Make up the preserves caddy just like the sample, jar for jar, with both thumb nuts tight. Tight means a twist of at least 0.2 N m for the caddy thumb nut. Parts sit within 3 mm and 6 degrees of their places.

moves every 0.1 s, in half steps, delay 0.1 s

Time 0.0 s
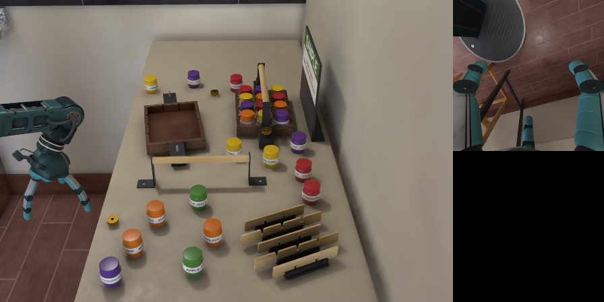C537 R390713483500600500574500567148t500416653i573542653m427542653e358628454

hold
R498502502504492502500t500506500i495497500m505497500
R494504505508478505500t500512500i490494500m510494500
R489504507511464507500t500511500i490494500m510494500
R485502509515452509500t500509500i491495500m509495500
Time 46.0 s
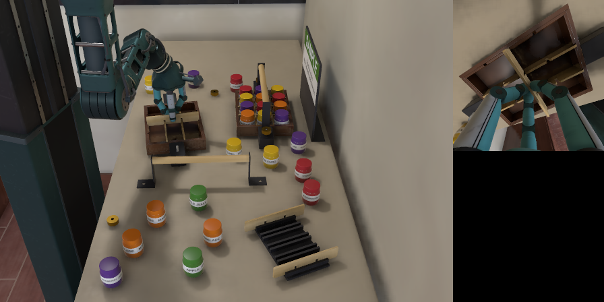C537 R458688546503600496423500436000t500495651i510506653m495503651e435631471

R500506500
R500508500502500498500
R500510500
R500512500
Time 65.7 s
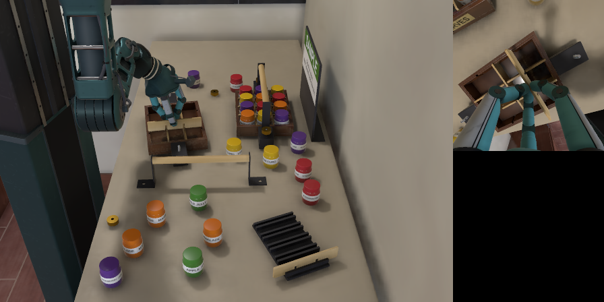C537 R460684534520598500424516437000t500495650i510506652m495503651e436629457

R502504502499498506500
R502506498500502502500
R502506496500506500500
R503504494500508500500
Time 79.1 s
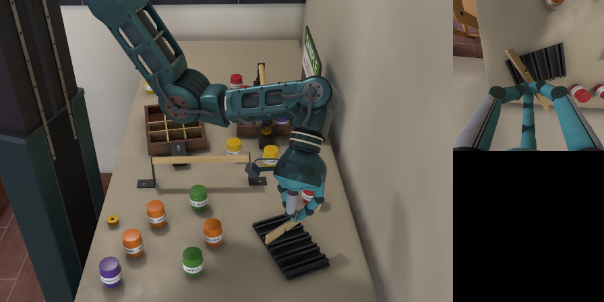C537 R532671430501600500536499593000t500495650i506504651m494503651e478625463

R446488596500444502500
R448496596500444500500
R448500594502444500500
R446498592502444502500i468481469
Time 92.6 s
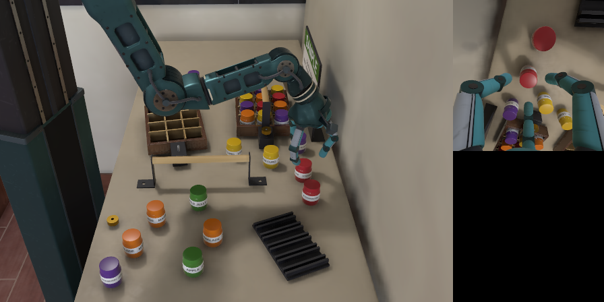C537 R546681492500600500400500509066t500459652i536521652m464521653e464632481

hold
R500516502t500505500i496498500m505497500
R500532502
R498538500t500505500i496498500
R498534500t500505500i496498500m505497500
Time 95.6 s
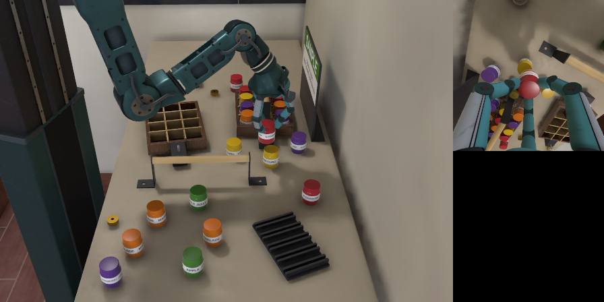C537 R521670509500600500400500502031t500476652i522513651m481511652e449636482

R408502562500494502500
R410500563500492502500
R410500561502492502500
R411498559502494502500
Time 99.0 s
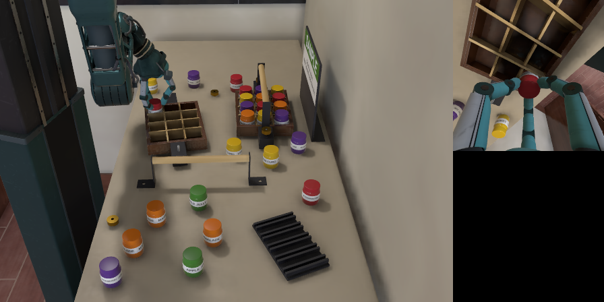C537 R443686561499600500401499483031t500476652i522513651m481511652e433635493

Ri465478474m535478474
Ri465478474m535478474
Ri465478474m535478474
Rt500524488i473482482m528483482
Rt500508497i490493496m510494496
R500498500t500499500i500500501m500500501
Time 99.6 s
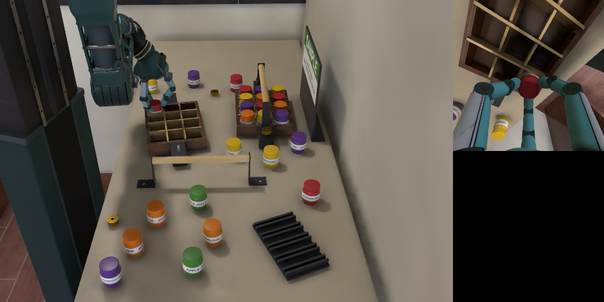C537 R443686561500600500401500483031t500476652i522513651m481511652e433635493

R500494500t500499500i501501500m499500500
R500490500t500499499m499501499
R500480500t500499500i501501499m499501499
R502470498t500495500i504503500m494503500
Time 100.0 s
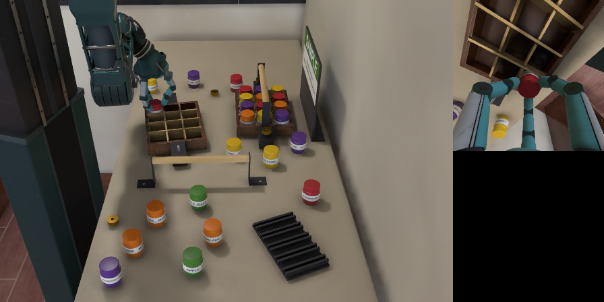C537 R443685561500600500401500483037t500473652i524514652m478512653e433635493

R511466493t500488500i511506500m488507500
R525472486t500487500i511507500m487508500
R551484468i507504500
R572494452500502500500
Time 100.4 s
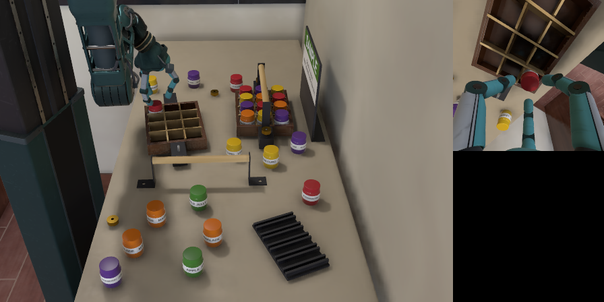C537 R446679560500600500401500483057t500463652i533519652m469518653e434636493

R585500441
R588502437
R590500435500502498500
R590500437
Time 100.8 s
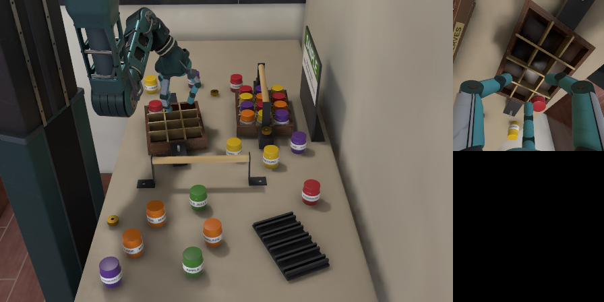C537 R463678549499600500401499484065t500459652i535520652m464521652e436637483

R592502438
R592504438500502498500
R593500440
R593498440498502498500
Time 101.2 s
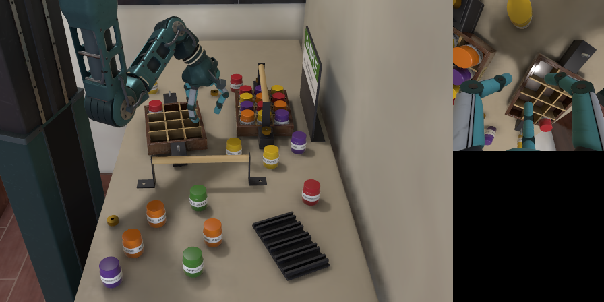C537 R482678535499600501401499485065t500459652i535520652m464521652e436637476

R593498440
R594500438
R592500438500502498500
R590500439
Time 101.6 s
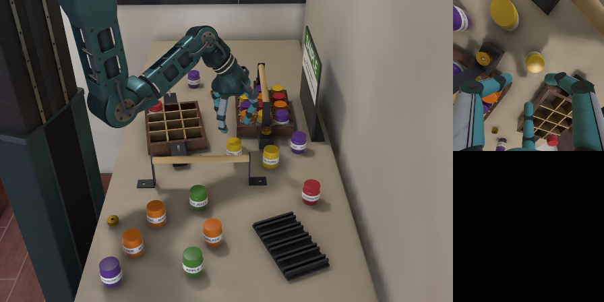C537 R502678522499600500401499486065t500459652i535520652m464521652e438637477

R585500445
R577500450498502500500
R562498461
R543498472
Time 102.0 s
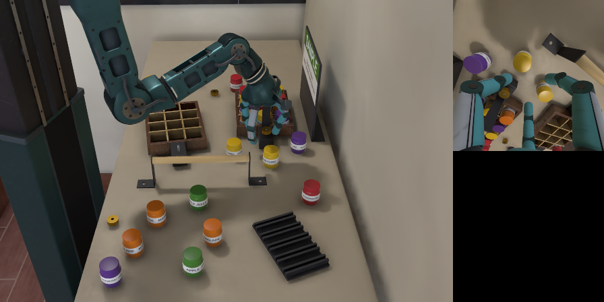C537 R520678510499600500401499487065t500459652i535520652m464521652e446637480

R521506486500500498500
R506514495
R500512500
hold
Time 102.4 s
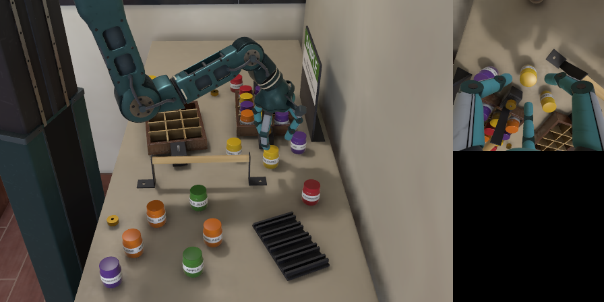C537 R526680507499600500401499488065t500459652i535520652m464521652e449636481

R500502500
hold
hold
hold
R500516500t500504500i496498500m504498500
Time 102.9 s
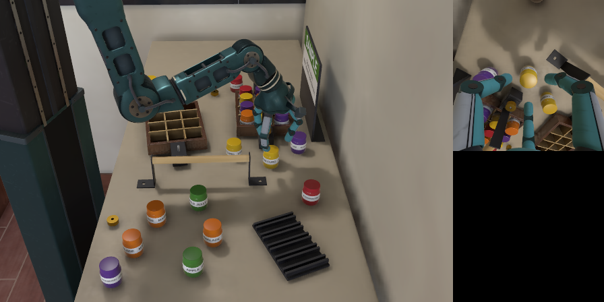C537 R527680507499600500401499488065t500459652i535520652m464521652e449636481

R500532500
R500536500t500504500m504498500
R500532502t500504500i496498500m504498500
R500524502t500504500m504498500
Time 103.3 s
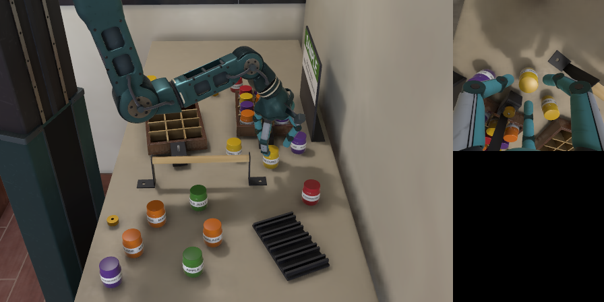C537 R527686507499600500401499488058t500463652i532518652m467519652e448636481

R500514500t500504500i497498500m504498500
Rt500504500i497498500m504498500
Rt500504500i497498500m504498500
Rt500504500i497498500m504498500
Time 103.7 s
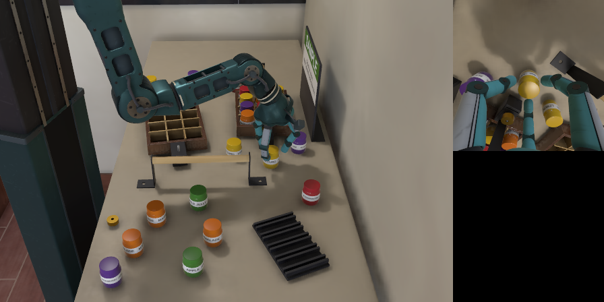C537 R527689507499600500401499488048t500468652i528516652m472516652e448636480

Rt500504500i497498500m504498500
Rt500504500i497498500m504498500
Rt500504500i497498500m504498500
Rt500504500i497498500m504498500
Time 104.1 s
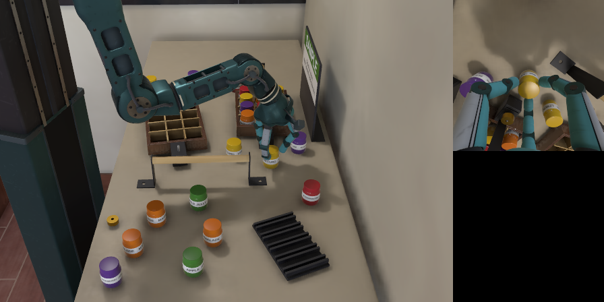C537 R527689507499600500401499488039t500473652i525514652m476514652e448636480

Rt500499501i497498501m501500500
Rt500510496i487492494m514492493
Rt500522489i473485484m528484483
Rt500524487i471483481m530483480
Rt500521490i475485485m526485485
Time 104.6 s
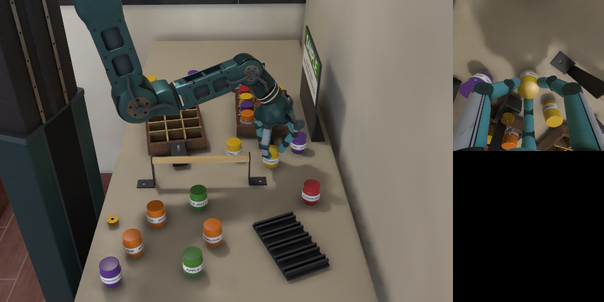C537 R527689507499600500401499488033t500475652i522513652m479512652e448636480

hold
hold
R500492500
R500484500
R500468502
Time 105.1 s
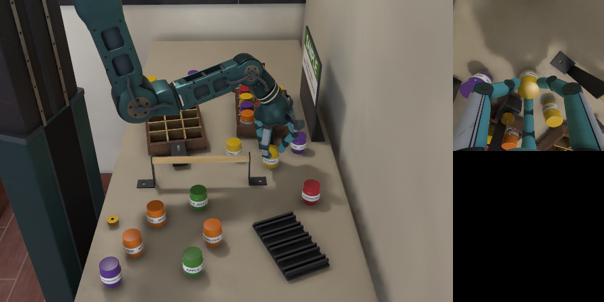C537 R527689507499600500401499488032t500476651i522513652m479512651e448636480

R494454505
R470442518500496500500t500522489i473484483m527484483
R441442531500492500500t500525487i470482480m530482480
R420454541500488500500t500528485i467480477m533480477
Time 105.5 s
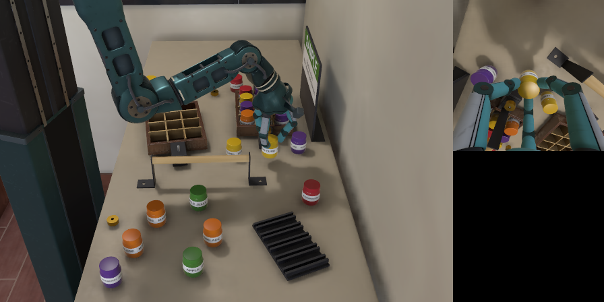C537 R524680508500600500401500487032t500476651i522513652m479512651e447636481

R410468546500486500500t500529484i465480475m535480475
R408482548500486502500
R407490550500486502500
R407496550500486502500
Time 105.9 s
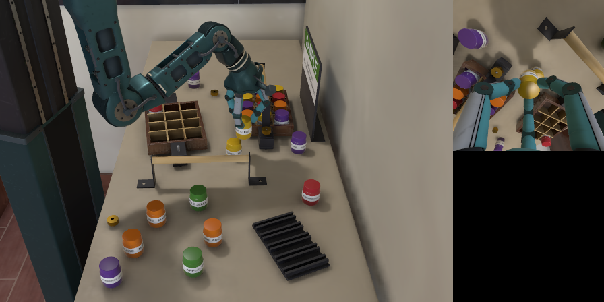C537 R506672518501600500403500477031t500476651i522512651m480512651e438637478

R403500552500486502500
R401500552500486502500
R403500552502486502500
R405502552502486502500
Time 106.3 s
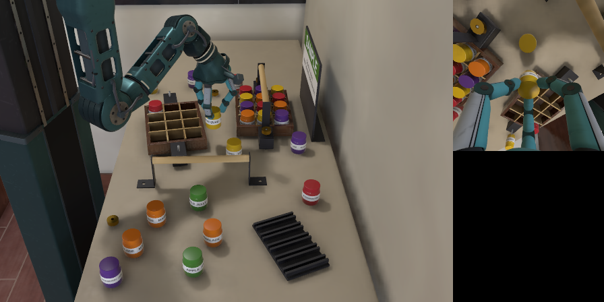C537 R485672528500600499405500467031t500476651i522512651m480512651e433637472

R403504550500486502500
R405504552500486502500
R407504552500486502500
R412504549500486502500
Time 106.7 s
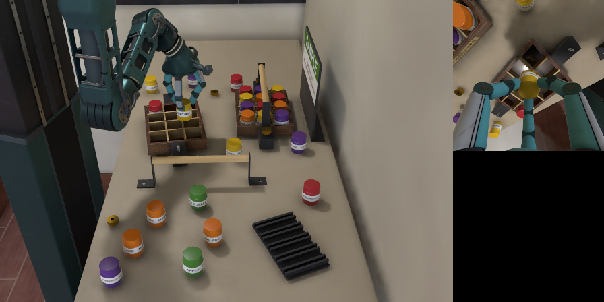C537 R465672539501600500409500458031t500476651i522512651m480512651e434637472

R418506543502488502500
R437510535502490502500
R458512524500492502500
R479514512
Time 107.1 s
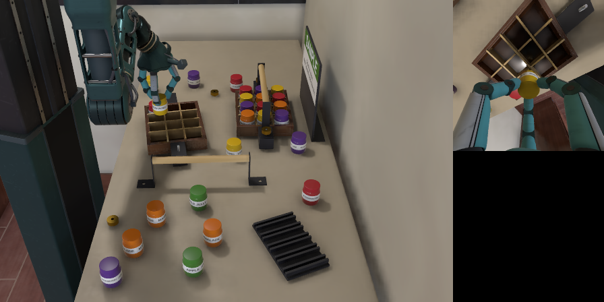C537 R448673548501600500413500450031t500476651i522512651m480512651e435637477

R494514503i466479474m534480476
R500510500
R502506500
hold
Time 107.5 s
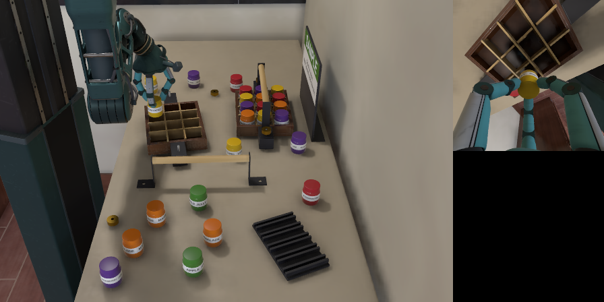C537 R445676549500600500414500449031t500476651i521512651m480512651e435637477

Ri466479475m534480476
hold
Ri466479475m534479476
R500500498i466479475m534479476
R498506496i466479475m534479476
R496514496502500500500i466479475m534479476
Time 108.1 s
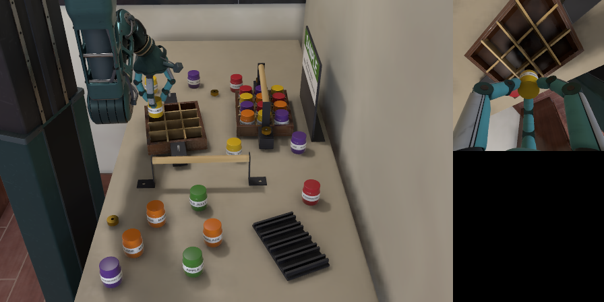C537 R446677549500600500414500449031t500476651i521512651m480512651e435637477

R496522498i466479475m534479476
R498528498i466479474m533479476
R500528500i466479474m533479476
R500530500i466479474m533479476
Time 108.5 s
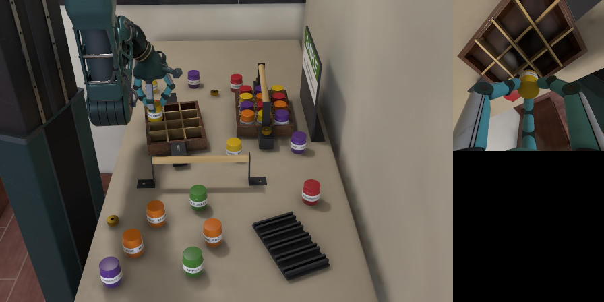C537 R445681549500600501414500449031t500476651i521512651m480512651e435637475

R500522500i466479474m533479476
R500512500i466479474m533479476
R500506500i466479474m533479476
Ri466478474m533479476
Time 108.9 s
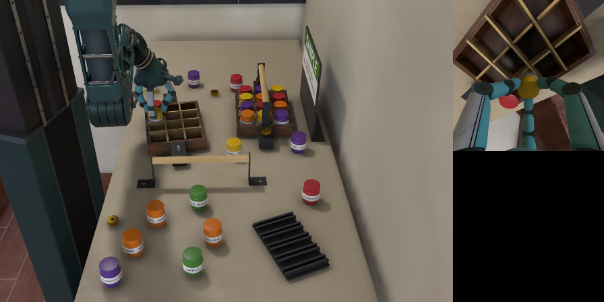C537 R445686549500600500414500449031t500476651i521512651m480512651e435637474

Ri466478474m533479476
Rt500529483i466478474m533479476
Rt500523489i473483483m526483484
R500498500t500508497i490494496m510494496
R500496498t500499500i500500501m500500501
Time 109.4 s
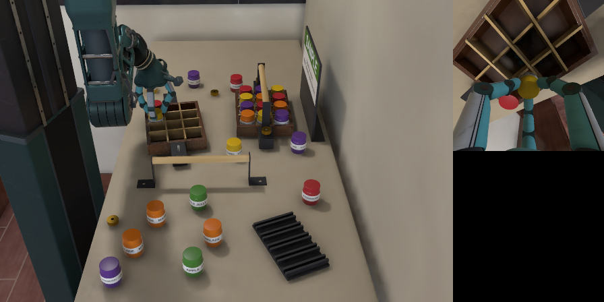C537 R445686549500600500414500449032t500476651i522512651m479512651e435637474

R500492498t500499500i501500500m499500500
R502488500t500499499i501501499m499501499
R502478500t500498500i501501499m499501499
R500468500t500495500i504503500m495503500
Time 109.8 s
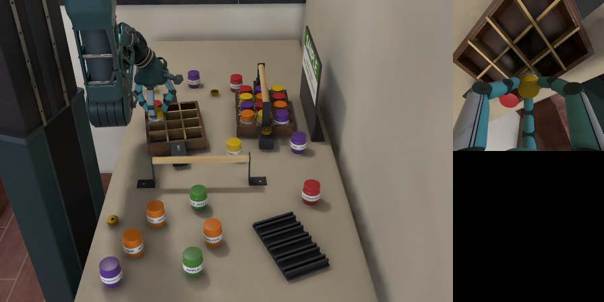C537 R445684549500600500414500449037t500473652i524514652m477513652e435637474

R500456500t500487500i510506500m489506500
R506446501t500487501i511506501m488507501
R522428496
R543418488
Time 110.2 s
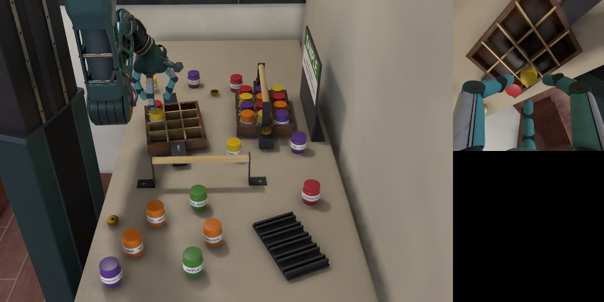C537 R446674549500600501414500449060t500461652i533519652m467519652e435637476

R568426482498502500500
R588444477498508500500
R601466473498514500500
R605480471500520498500
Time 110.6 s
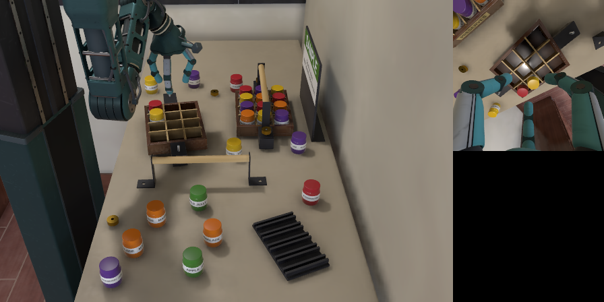C537 R462660545499600500412500452065t500459653i535520653m465520653e436637481

R607492469500524498500
R609500469498526498500
R611502469498526498500
R611502471500526498500
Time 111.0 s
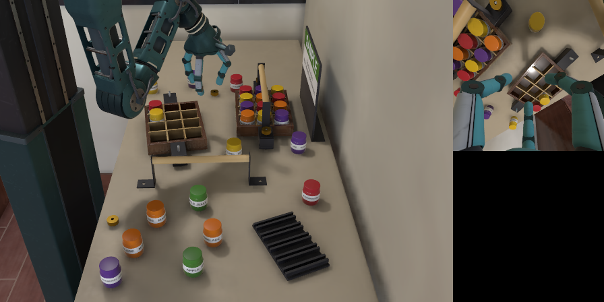C537 R485658538499600500405499468065t500459653i535520653m465520653e440637484

R609500471500524498500
R609500471498522498500
R611500471498516498500
R611502473500512498500
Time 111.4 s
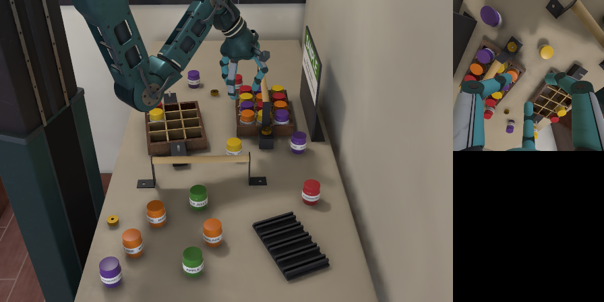C537 R509658532499600500401499484065t500459653i535520653m465520653e449635490

R611508473
R609516475
R602532477500496498500
R594548478500492498500
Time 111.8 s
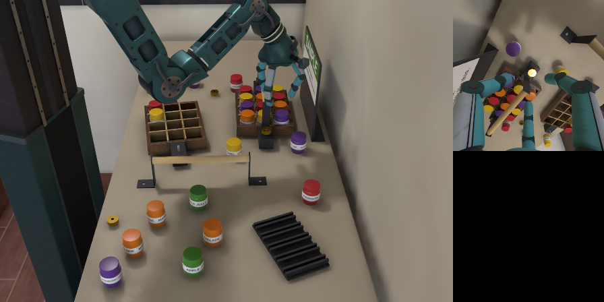C537 R532660526499600500401499487065t500459653i535520653m465520653e462631493

R574564484500492498500
R551574490500492498500
R527568494
R510552497
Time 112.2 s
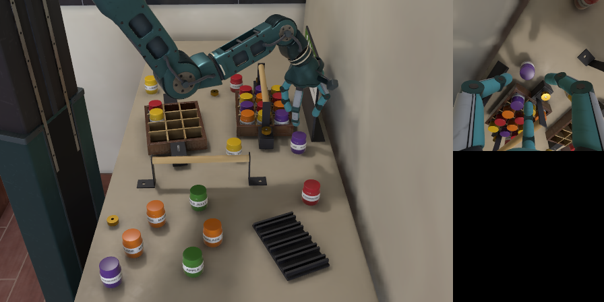C537 R546674523499600500402499482065t500459653i535520653m465520653e470628492

R500536500
R498522502
R498512502
R498508502
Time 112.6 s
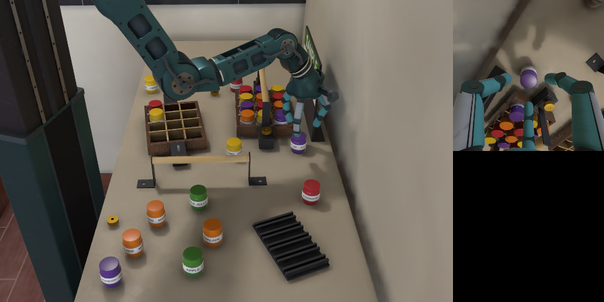C537 R547680523500600500402500482065t500459653i535520653m465520653e470628492

hold
R500500502500498500500
hold
hold
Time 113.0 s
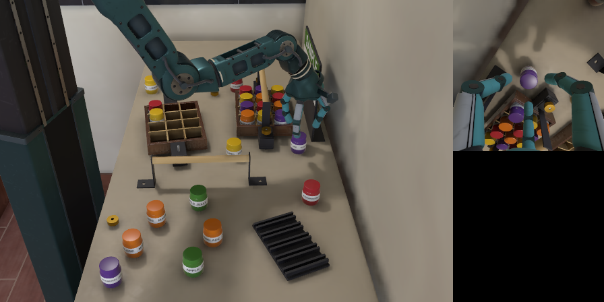C537 R547681523500600500402500481065t500459653i535520653m465520653e470628492

R498512502t500503500i498499500m503498500
R496524502t500505500i496497500m505497500
R496530502t500505500
R498530500t500501500i499499500m501499500
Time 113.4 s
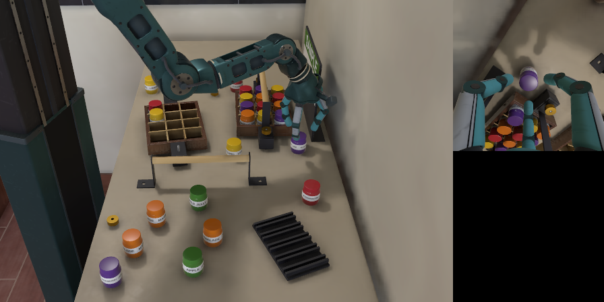C537 R546684523500600500402500481059t500462653i533519653m468519653e469629492

R500526500t500508498i490494497m510494497
R500518500t500502500i498499500m501499500
Rt500506499i493496498m507496498
Rt500498501i503502501m497502501
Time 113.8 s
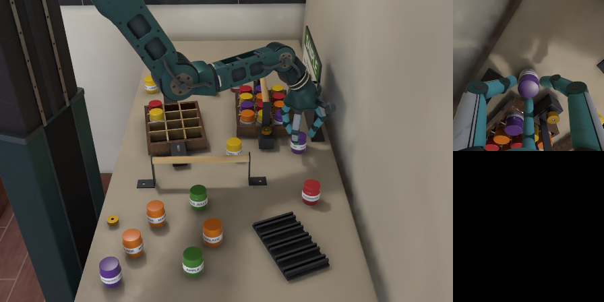C537 R546689523500600500402500481047t500467652i527516651m473516652e469629492

R500500500
hold
Rt500503500i499499501m502499501
Rt500505500i497498500m504498500
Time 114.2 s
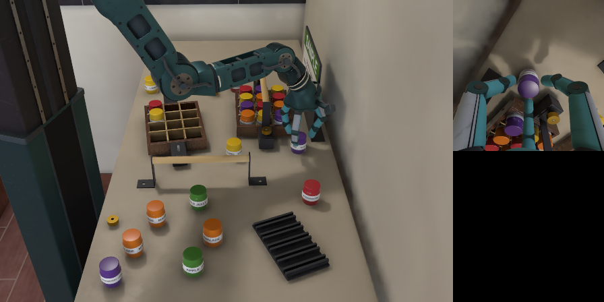C537 R546689523500600500402500481051t500466653i529517652m471517652e469629492

Rt500505500i496498500
Rt500505500i496498500m505497500
Rt500505500i496498500
Rt500505500i496498500m504498500
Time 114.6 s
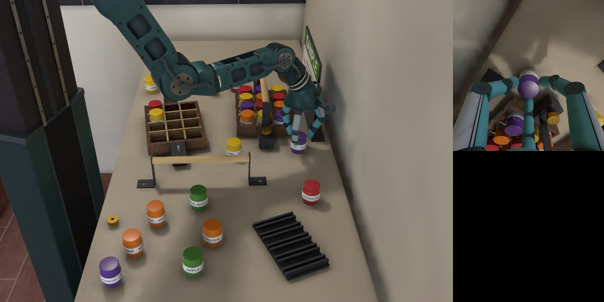C537 R546689523500600500402500481040t500473652i525515652m476514652e469629492

Rt500505500i496498500m504497500
Rt500505498i494496498m507496497
Rt500517492i479488489m521488488
Rt500528484i466481477m533481476
Rt500530482i463479473m536479473
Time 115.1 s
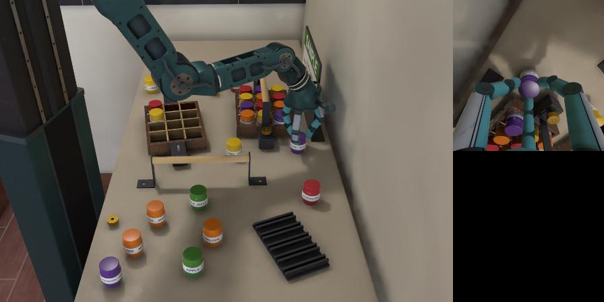C537 R546689523500600500402500481034t500476652i523513652m479512652e469629492

Rt500529483
hold
Rt500528484
hold
R500498500
R500492500
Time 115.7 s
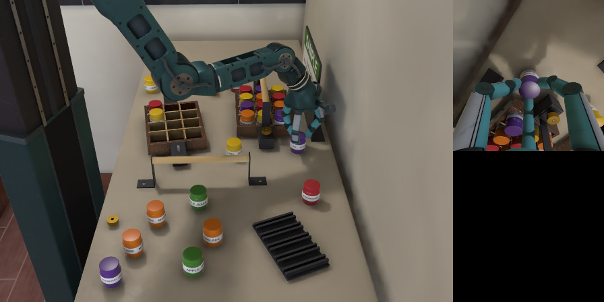C537 R546689523500600500402500481031t500477651i522513652m479512651e469629492

R500482500
R498466500
R494448499
R476428498500502500500
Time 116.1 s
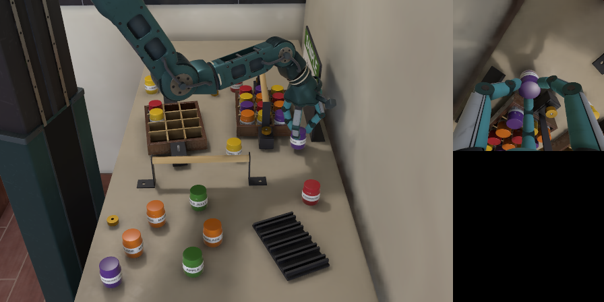C537 R546684523500600500402500481031t500477651i522513652m479512651e469629492

R452418500500504500500
R424428499500504500500
R404444498500504502500
R392460497
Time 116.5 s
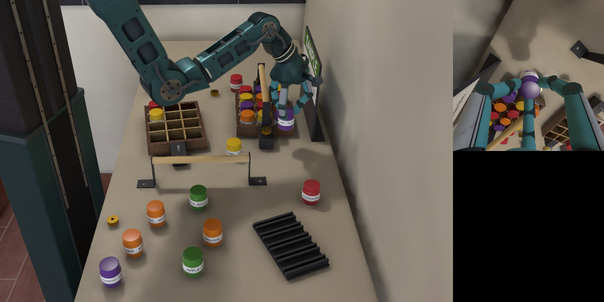C537 R534668523501600500401501483031t500477651i522513652m479512651e463631490

R388470498
R386482498500498502500
R384490500500494502500
R382498500498492502500
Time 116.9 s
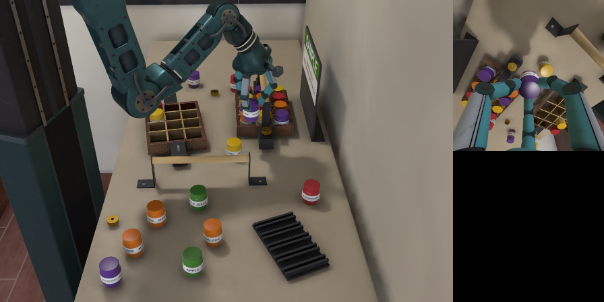C537 R510663523501600501402501483031t500478651i522513651m479512651e448636485

R382502500498488502500
R383504504500482502500
R387504510500478502500m536481474
R388504518500476502500m536481474
